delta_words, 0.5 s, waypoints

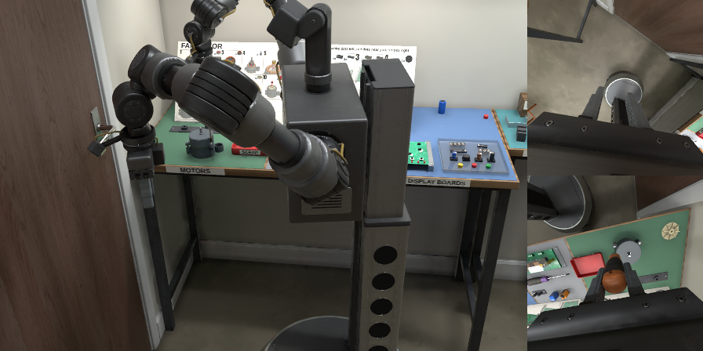R -215 735 1740, 0 100 0, -99 0 15, 31. L -270 659 1039, 0 100 0, -13 0 99, 39. Base. Camera 962, -2 51 86, 100 4 0

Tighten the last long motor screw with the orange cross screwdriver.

R near 1 ccw 64 close 9 L right 0 B500500500
